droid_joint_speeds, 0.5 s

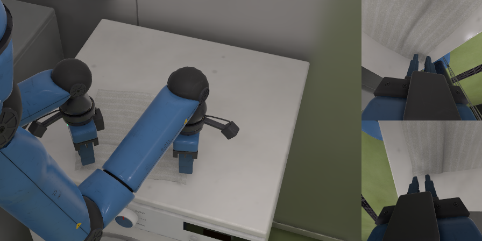R joints 20 9 102 0 -111 -123, 459 -351 891, 0 0 -100, 97 22 0, 20. L joints -46 22 82 0 -104 -5, 416 -136 887, 0 0 -100, -78 -62 0, 20. Torso joints 726. Camera -246 -562 1820, 65 21 -73, 31 -95 1

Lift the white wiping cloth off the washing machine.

[0.00, 0.00, 0.00, 0.00, 0.00, 0.00, 0.79, -0.01, -0.02, 0.04, 0.00, -0.02, -0.62, 0.79, 0.000]
